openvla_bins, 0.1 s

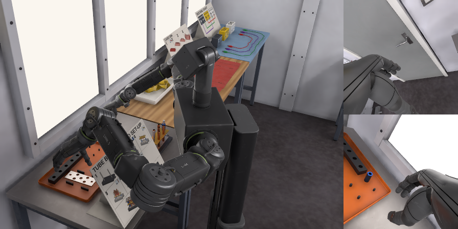R -336 28 1936, -17 90 41, -99 -15 -7, 36, tips 12 15 105, 20 63 106, 5 64 105, -9 34 56, -18 33 50. L -316 160 1175, -4 85 53, 99 -3 12, 81, tips 13 10 103, 18 -89 104, 3 -90 105, -11 -90 102, -24 -88 86. Base. Camera 2071, 4 -85 -53

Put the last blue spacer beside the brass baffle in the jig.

116 141 121 132 123 120 113 128 128 128 128 128 128 128 128 128 128 128 128 128 128 128 128 128 128 128 128 128 255 128 128 128 128 128 128 128 128 128 128 128 128 128 128 128 128 128 128
